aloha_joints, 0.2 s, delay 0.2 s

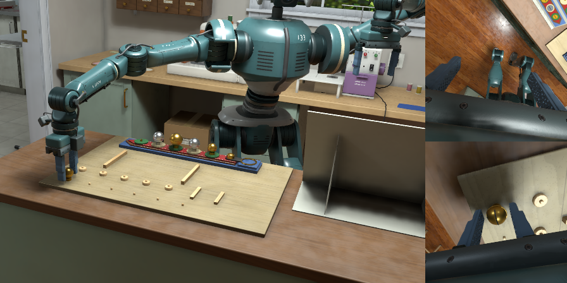R joints 77 70 -94 34 -78 77 -95, 396 -705 34, 0 0 -100, -85 53 0, 43. L joints -33 133 59 113 129 -90 56, 364 204 322, 0 0 -100, 0 -100 0, 110. Torso joints 380. Base. Camera 1588 -613 581, -90 24 -35, 23 97 6
[-0.573, 2.329, 1.024, 1.974, 2.246, -1.564, 0.971, 1.00, 1.344, 1.215, -1.647, 0.588, -1.370, 1.346, -1.656, 0.39, 0.380, 0.000, 0.000, 0.000]

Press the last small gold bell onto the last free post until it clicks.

[-0.573, 2.329, 1.024, 1.973, 2.246, -1.564, 0.971, 1.00, 1.345, 1.218, -1.648, 0.598, -1.375, 1.342, -1.648, 0.00, 0.380, 0.000, 0.000, 0.000]
